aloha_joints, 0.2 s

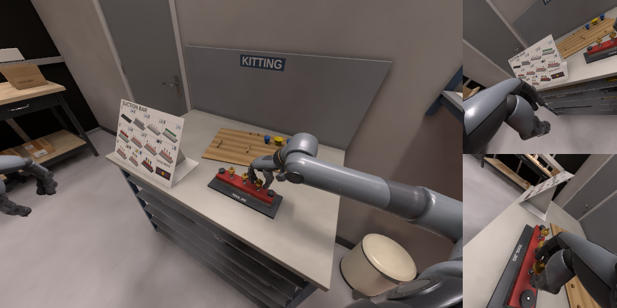R joints 8 77 -16 133 63 -58 20, 498 -244 951, -1 -1 -100, 86 51 -1, 31, tips 17 23 123, 26 71 125, 6 71 124, -13 40 67. L joints 75 126 -60 142 105 -51 25, 450 300 1129, 0 0 -100, -96 29 0, 32, tips 17 -22 124, 26 -71 124, 6 -71 124, -13 -40 67. Torso joints 646. Base. Head -17 38. Camera 132 -25 1413, 75 -23 -62, -29 -96 0
[1.309, 2.199, -1.043, 2.484, 1.836, -0.890, 0.429, 0.34, 0.017, -0.022, 0.124, 0.026, -0.071, 0.124, 0.006, -0.071, 0.124, -0.013, -0.040, 0.067, 0.148, 1.351, -0.281, 2.322, 1.107, -1.016, 0.357, 0.33, 0.017, 0.023, 0.123, 0.026, 0.071, 0.125, 0.006, 0.071, 0.124, -0.013, 0.040, 0.067, 0.646, 0.000, 0.000, 0.000, -0.294, 0.671]

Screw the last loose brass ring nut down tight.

[1.310, 2.199, -1.042, 2.483, 1.837, -0.892, 0.428, 0.33, 0.017, -0.022, 0.124, 0.026, -0.071, 0.124, 0.006, -0.071, 0.124, -0.013, -0.040, 0.066, 0.243, 1.330, -0.260, 2.180, 1.538, -1.057, -0.276, 0.33, 0.017, 0.023, 0.123, 0.026, 0.071, 0.125, 0.006, 0.070, 0.124, -0.013, 0.041, 0.066, 0.646, 0.000, 0.000, 0.000, -0.295, 0.671]
